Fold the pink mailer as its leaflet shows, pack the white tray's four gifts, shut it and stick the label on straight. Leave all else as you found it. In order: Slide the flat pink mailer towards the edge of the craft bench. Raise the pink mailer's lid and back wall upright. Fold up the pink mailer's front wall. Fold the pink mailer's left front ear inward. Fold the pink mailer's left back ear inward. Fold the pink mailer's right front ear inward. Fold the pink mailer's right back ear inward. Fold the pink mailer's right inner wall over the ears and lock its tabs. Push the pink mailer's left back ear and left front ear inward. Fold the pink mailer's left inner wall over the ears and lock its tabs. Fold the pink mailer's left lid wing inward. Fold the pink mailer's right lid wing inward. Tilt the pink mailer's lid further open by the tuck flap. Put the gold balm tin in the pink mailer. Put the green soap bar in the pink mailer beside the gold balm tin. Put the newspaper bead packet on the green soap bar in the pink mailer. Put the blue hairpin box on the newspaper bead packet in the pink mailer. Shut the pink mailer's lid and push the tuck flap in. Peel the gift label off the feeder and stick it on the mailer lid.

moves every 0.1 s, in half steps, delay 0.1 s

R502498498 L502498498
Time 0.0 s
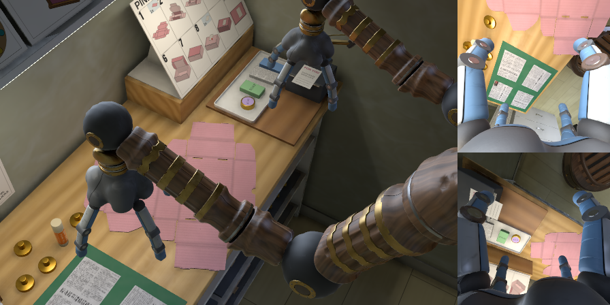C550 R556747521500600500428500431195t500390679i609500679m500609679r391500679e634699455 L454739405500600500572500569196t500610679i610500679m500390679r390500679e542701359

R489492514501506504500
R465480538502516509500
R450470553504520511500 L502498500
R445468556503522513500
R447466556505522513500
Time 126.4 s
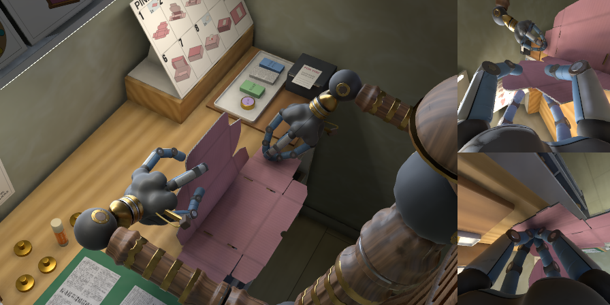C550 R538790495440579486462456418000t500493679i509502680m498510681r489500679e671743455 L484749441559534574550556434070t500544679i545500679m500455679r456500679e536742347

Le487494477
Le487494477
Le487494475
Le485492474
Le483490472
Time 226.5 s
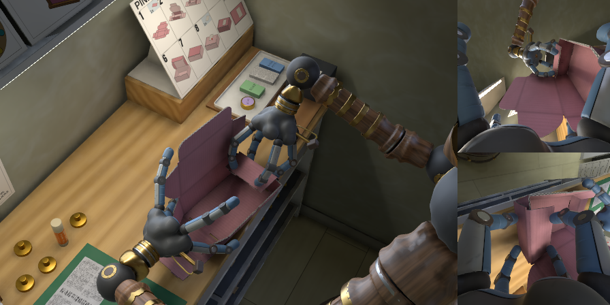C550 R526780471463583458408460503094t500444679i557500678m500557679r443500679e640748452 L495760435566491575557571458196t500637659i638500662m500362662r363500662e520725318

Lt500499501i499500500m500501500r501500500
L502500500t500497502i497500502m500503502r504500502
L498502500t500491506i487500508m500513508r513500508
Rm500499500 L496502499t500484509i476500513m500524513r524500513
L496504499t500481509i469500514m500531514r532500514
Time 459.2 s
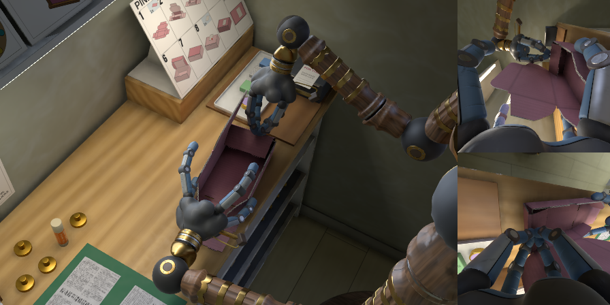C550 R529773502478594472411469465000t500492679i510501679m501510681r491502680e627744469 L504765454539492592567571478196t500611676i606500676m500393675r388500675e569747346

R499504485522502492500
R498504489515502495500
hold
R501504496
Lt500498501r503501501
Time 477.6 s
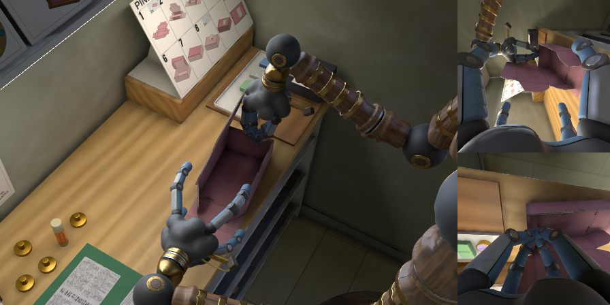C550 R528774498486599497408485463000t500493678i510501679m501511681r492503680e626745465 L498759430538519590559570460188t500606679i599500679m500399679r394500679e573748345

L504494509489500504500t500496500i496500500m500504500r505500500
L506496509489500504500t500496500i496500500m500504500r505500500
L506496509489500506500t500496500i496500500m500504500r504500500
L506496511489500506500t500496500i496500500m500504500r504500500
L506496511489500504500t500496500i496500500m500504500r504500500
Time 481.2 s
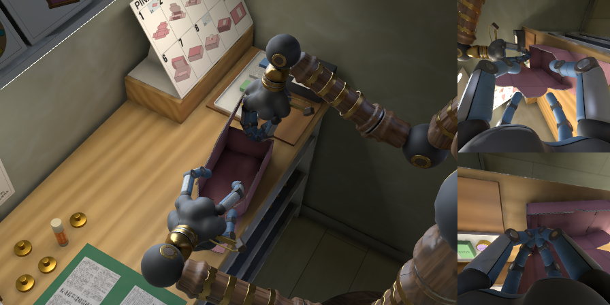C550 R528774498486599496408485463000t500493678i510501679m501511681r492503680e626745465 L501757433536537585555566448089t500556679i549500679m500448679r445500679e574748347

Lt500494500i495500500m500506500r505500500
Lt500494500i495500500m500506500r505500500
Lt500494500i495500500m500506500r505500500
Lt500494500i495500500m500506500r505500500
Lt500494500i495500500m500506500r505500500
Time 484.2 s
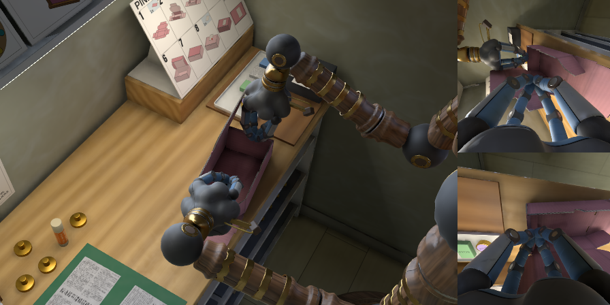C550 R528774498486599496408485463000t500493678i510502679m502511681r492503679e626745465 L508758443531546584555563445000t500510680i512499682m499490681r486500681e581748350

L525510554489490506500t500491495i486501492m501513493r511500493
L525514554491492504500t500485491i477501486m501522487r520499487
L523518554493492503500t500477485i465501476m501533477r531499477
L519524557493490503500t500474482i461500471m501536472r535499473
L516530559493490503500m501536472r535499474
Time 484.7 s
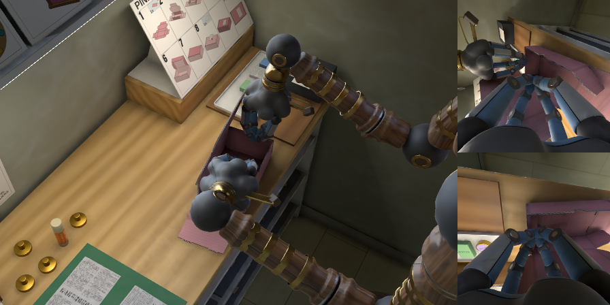C550 R528774498485599496408485463000t500493678i510502679m502511681r492503679e626745465 L515762458523555581557559443000t500508680i511500681m499492680r488501680e587748354

L512532558494490501500t500475483
L511534555496492501500
L505536552498496502500
L503538552498502502500
L499542551500506500500
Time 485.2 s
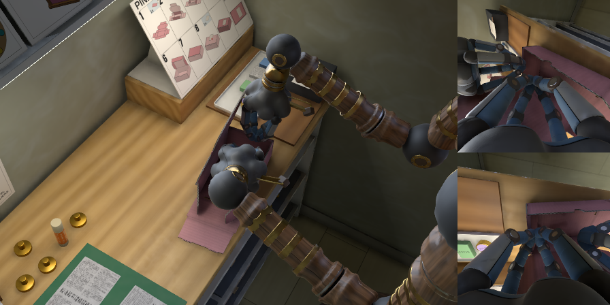C550 R528774498485599496408485463000t500493678i510502679m502511681r492503679e626745465 L518771473517559579560557444000t500508679i510499681m499492680r489501680e584748353

L496544548502508500500
L497546544502510500500
L501546541504512499500e419490487
L503548542507514497500
L498538530506510499500
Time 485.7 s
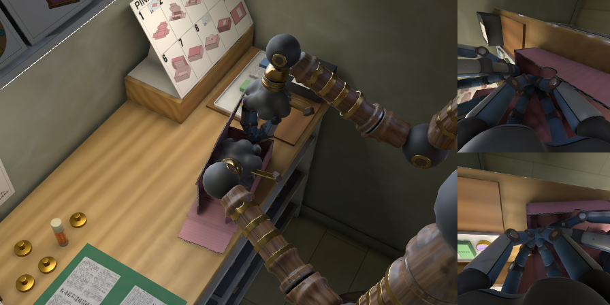C550 R528774498485599496408485463000t500493678i510502679m502511681r492503679e626745465 L519783487524558577555558439000t500508679i510499681m499492680r489501680e563746349

L497518514
hold
hold
hold
hold
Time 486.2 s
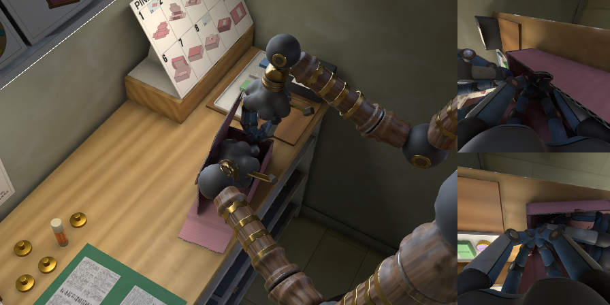C550 R528774498485599496408485463000t500493678i510502679m502511681r492503679e626745465 L519787491528556578552559439000t500508679i510499681m499492680r489501680e556745349

hold
L498502498
hold
L498500500
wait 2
L501504504
L502508509
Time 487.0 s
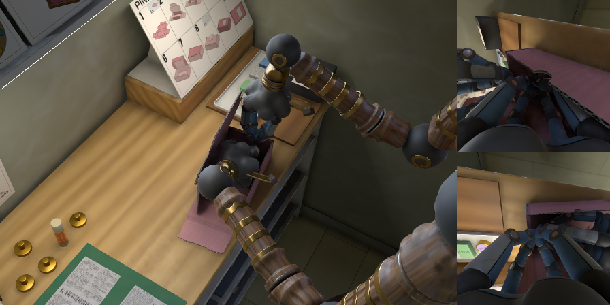C550 R528774498485599496408485463000t500493678i510502679m502511681r492503679e626745465 L519787490528556578552559439000t500508679i510499681m499492680r489501680e556745349

R501540494492498498500 L504508509
R503538497487498501500 L504504509
R503534497485498503500 L504502509
R503532497483498503500 L506502509
R503528497483498503500 L508502510m501535473
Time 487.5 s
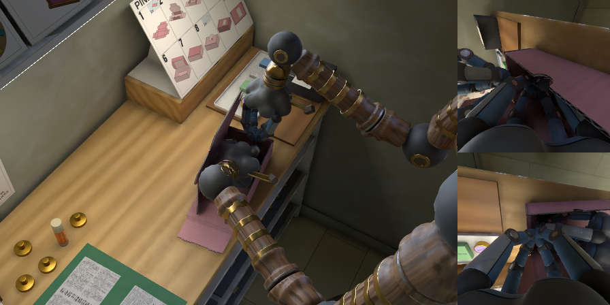C550 R528774499484598491409482463000t500493678i510502679m501511681r492503680e626745465 L519788492527556578553559439000t500508679i510500681m499492680r488501680e555745349

R503526497483498505500 L508502512
R503524497485498503500 L510502512
R501524494487498503500 L511502515
R501522494 Li463500472
R503520497492500500500 L512504513
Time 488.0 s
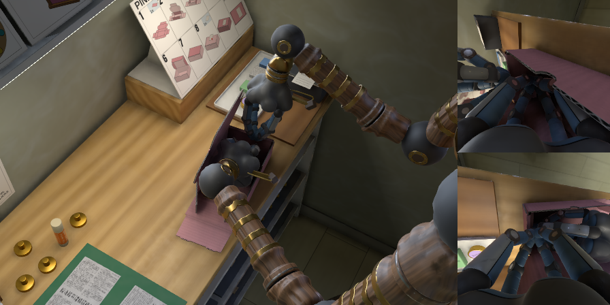C550 R528774499480596480411474464000t500494678i510502679m501511681r491503680e626745467 L520788493527556578553559439000t500508679i510499680m499492680r488501680e555745350

hold
R505496495 L508498502
R503496495 L506498501
L503500503
hold
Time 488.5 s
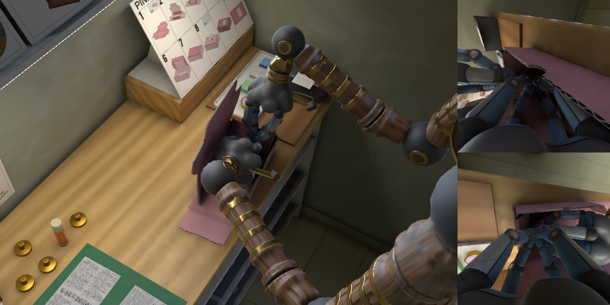C550 R528776499480595477411472465000t500492679i510501679m501511681r491502680e627745467 L521789495528556578552559439000t500508679i510499681m499492680r488501680e554744350

hold
hold
hold
R498488500497498503500
R497476505493496505500
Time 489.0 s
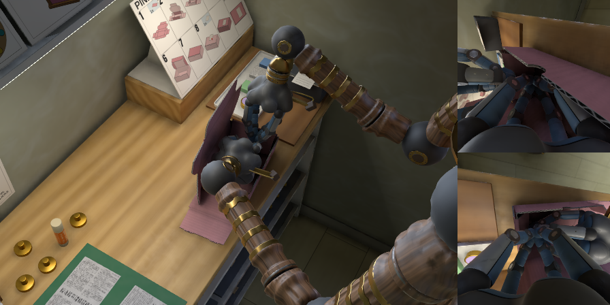C550 R528776499480595476411472465000t500492679i510501679m501511681r491502680e627745467 L521789495528556578552559439000t500508679i510499681m499492680r488501680e554744350

R499474514491496504500 L502500498498500500500
R504480519489496504500 L502500498
R509486524485496505500
R515490528482498508500
R515496526482498508500
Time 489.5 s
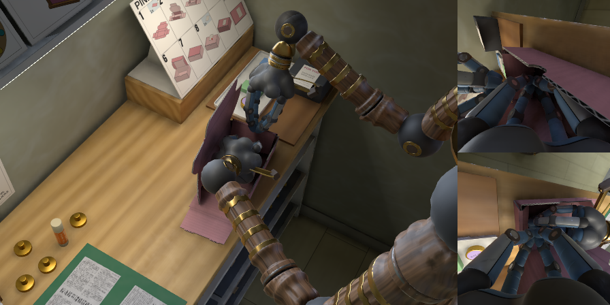C550 R529771504476591465413464465000t500492679i510501679m501511681r491502680e625743472 L521789495528556578552559438000t500508679i510499681m499492680r488501680e553744350

R513502525482498506500
R512512523482498506500
R510516521482498506500
R506512511489498506500
hold
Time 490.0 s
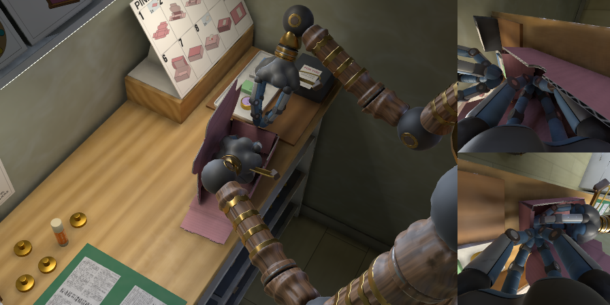C550 R531773510471582450417453471000t500492679i510501679m501511681r491502680e625742476 L521789495528556578552559438000t500508679i510499681m499492680r488501680e553744350

hold
hold
hold
R501504496
R499510494
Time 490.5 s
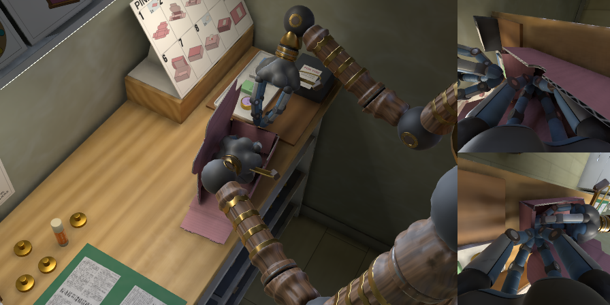C550 R531773510471581450417452471000t500492679i510501679m501511681r491502680e626742477 L521789495528556578552559438000t500508679i510499681m499492680r488501680e553744350

R497510493
R499506494
R499508494
R500508492
R498508491
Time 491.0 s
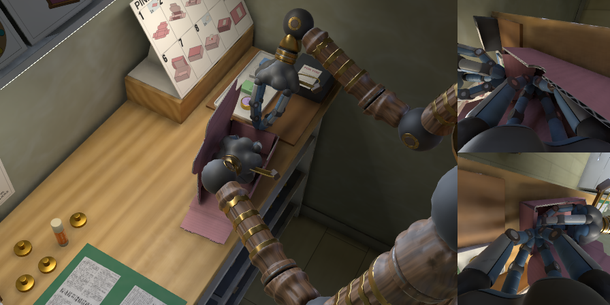C550 R531775509471581450417452471000t500492679i510501679m501511681r491502680e626742476 L521789495528556578552559438000t500508679i510499681m499492680r488501680e553744350

hold
R498510491
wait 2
L500496502500498500500
L499492506500496500500
L503492507
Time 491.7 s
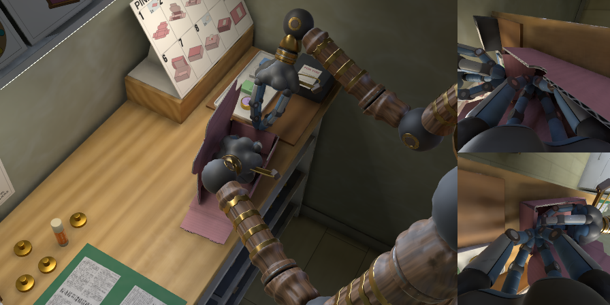C550 R531775509470581450417452471000t500493679i510501679m501511681r491502680e626742476 L521789496528557578553559439000t500508679i510499681m499492680r488501680e553744351

L505494507
L505494507
L503494505
L503496505
L503498507
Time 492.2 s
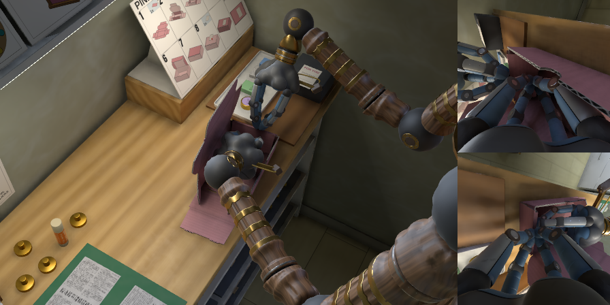C550 R531775509470581450417452471000t500493679i510501679m501511681r491502680e626742476 L522787498527557578553558439000t500508679i510499681m499492680r488501680e552744351

L503500507
L503500505
L503502505
L503502505
L503502505
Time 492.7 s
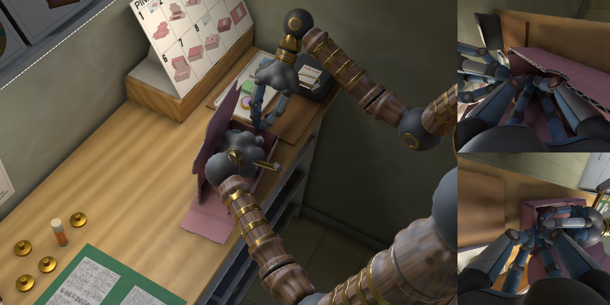C550 R531775509470581450417452471000t500493679i510501679m501511681r491502680e626742476 L523787499527557578553559439000t500508679i510499681m499492680r488501680e551743352

L503504505
L503504505
L505504507
L505504507
L505504507
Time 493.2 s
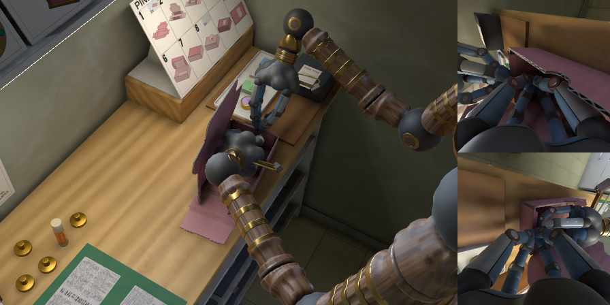C550 R531775509470581450417452471000t500492679i510501679m501511681r491502680e626742476 L523788500527556578553559439000t500508679i510500680m499492680r488501680e550743352

hold
L505504507500498500500
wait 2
L507504508
L506504509
hold
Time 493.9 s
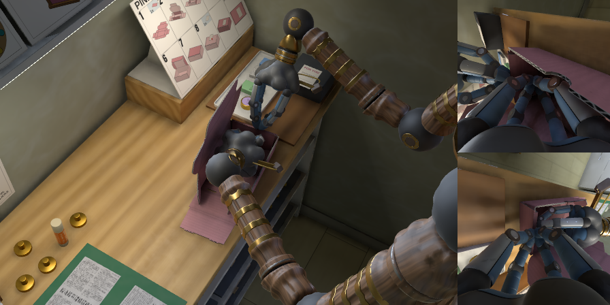C550 R531775509470582450417452471000t500492679i510501679m501511681r491502680e626742476 L523788500526556578554559440000t500508679i510500680m499492680r488501680e550743352

L508506510
L508506510
R499510487 L508506510
hold
L510508512
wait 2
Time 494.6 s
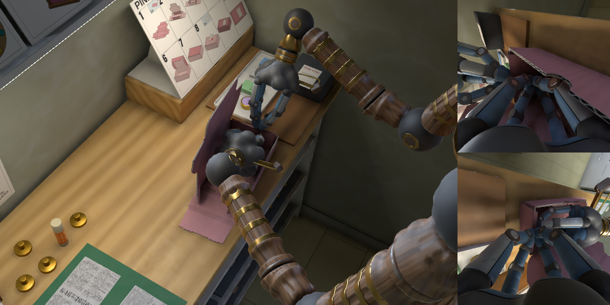C550 R531775509470582451417452471000t500492679i510501679m501511681r491502680e626742476 L523788501526556579554559440000t500508679i509499680m498492680r488501680e550743353

hold
hold
L510506510
hold
L510504510
hold
hold
L510502510
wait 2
R497510485507500495500
R497510483516502491500 L509502508
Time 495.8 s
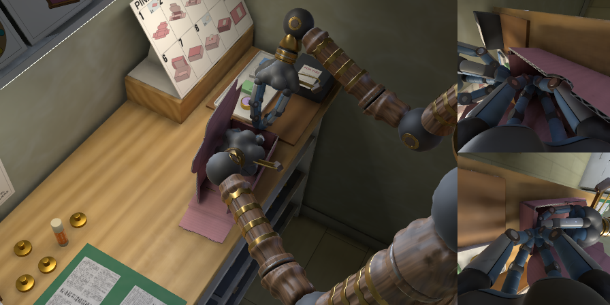C550 R531775509470582451417453471000t500493679i510501679m501511681r491502680e626742476 L523788501526556578554559440000t500508679i509500680m498492680r488501680e550743353

R496510481519502490500
R495512483521500490500
R497514483520500492500i466499475r538498474 L507504506
R497518483520502492500t500520487i471499480m499468478r536498481
R495520483521502490500i472499481r534498481
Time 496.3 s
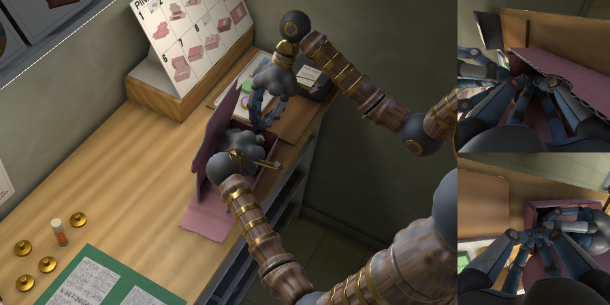C550 R531774509476592469413466465000t500492679i510501679m501511681r492502681e626743473 L523788501526556578554559440000t500508679i509499680m498492680r488501680e550743353

R495524483519500490500i471499480m498467477r530498477
R497530485517500489500t500522485i470500478m497465475r530498474 L507504506
R497532487516502491500t500523485i469500478m497464475r532498474
R497534487514502491500t500523485i468499478m498464474r534498474
R497536487512500492500t500524484i468500477m498463473r535498473
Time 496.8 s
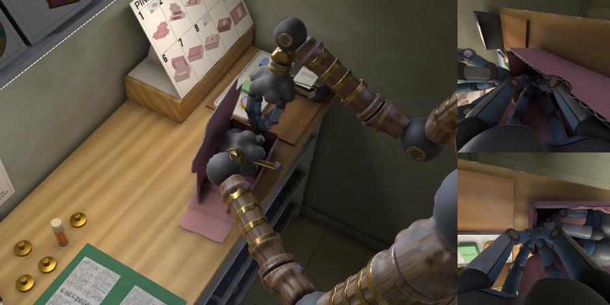C550 R531774508482598487410479462000t500492679i509501678m502511681r492502681e626744469 L523788501526556579554559440000t500508679i509499680m498492680r488501680e550743353

R496538489509500494500t500524483i467499476m498462472r536498472
R498542489507500495500 L507506506
R498544491505500497500
hold
hold
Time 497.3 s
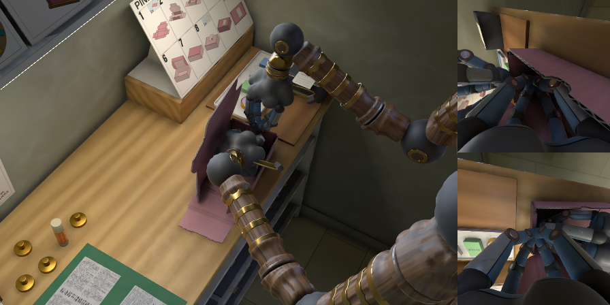C550 R530774508485599495409484461000t500492679i509500678m501511681r492502680e625744468 L523788501526556579554559440000t500508679i509499680m498492680r488501680e550743353

R499538494494500499500r536498472 L505504503
R499532494490498500500 L505502503
R499528494487498501500
R501522494485498505500
R501516494485498505500
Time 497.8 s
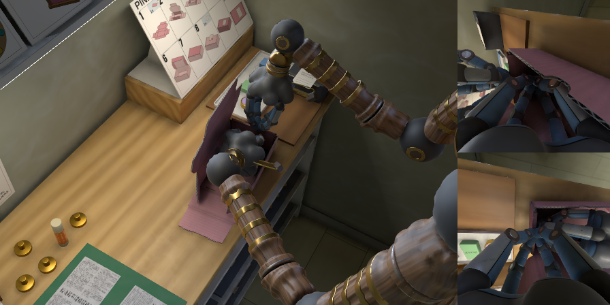C550 R530774508483598488410480461000t500492679i509500678m502511681r492502680e625744469 L523788501526556578554559440000t500508679i510499680m498492680r488501680e550743353

R501512494485498503500 L506502501
R500508490489498502500
R499508485493498503500 L505502503
R499506484i467500476
R498506481t500525483r541499475
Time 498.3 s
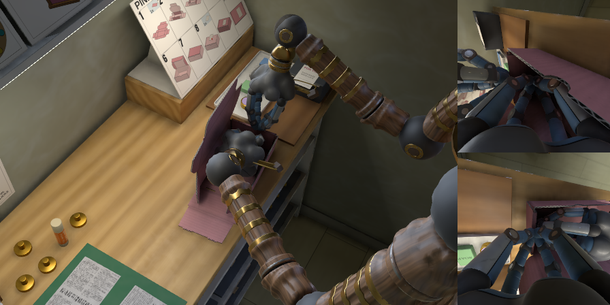C550 R530774508480596479411473463000t500491679i509500678m502511681r492501680e625744470 L523788501526556578554559440000t500508679i510499680m498492680r488501680e551743353

R496504481
R496506479t500525484i467500476m498463473r540499475
R495510483t500526483i466500475m498462472r536499469 L505502503
R497510483r536499468
hold
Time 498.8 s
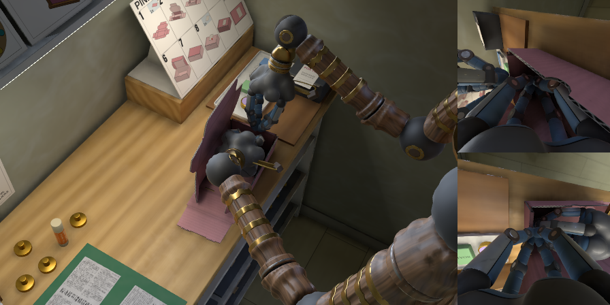C550 R530773506480596479411473463000t500490680i509499679m502510681r492500682e626744470 L523788500526556578554559440000t500508679i510499680m498492680r488501680e551743353

Rr536499470
Rr536499472
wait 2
R498508489500500498500
R497508487
R497508485502500498500
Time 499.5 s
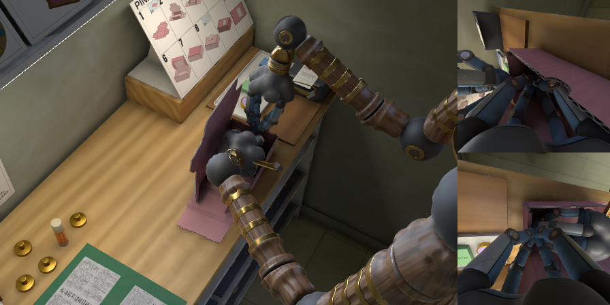C550 R529773505481596480411474462000t500491680i509500679m502510681r492501680e625744470 L523788500526556578554559440000t500508679i510499680m498492680r488501680e551743352

R499508487502500498500
R500508490502500498500
R502504498504500499500t500525483
R502504498504500499500
R503506497504500499500
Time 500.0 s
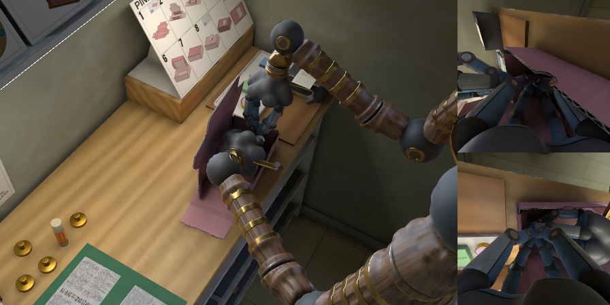C550 R529775504482597483411477462000t500491680i509500679m502511681r492502680e626744468 L523789501526556578554559440000t500508679i510499681m499492680r488501680e551743353

R501508496504500499500 L502500498
R500512498504500499500
R501516496504500499500
R501516494505500497500
R501516494505500497500
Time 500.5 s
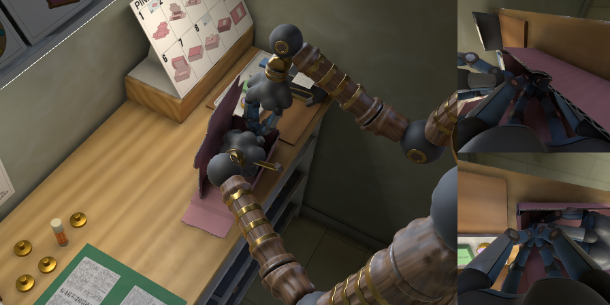C550 R529776504483598487410479461000t500491680i509500679m501511681r492502681e626744467 L523789501526556578553559440000t500508679i510500681m499492680r489501679e551743353

R501518494 L502498500
R502518492502500498500
R502518492 L502498500
R502520492
R502520492
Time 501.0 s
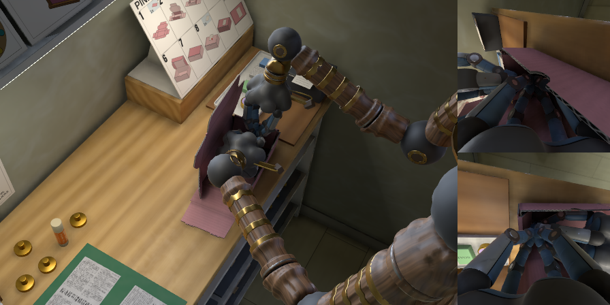C550 R529778505484598489410481461000t500491680i508500678m501511681r492502681e626744467 L523789501526556579553560440000t500508679i510500681m499492680r489500679e551743353

hold
hold
hold
R502506492498500500500
R504492493496498501500
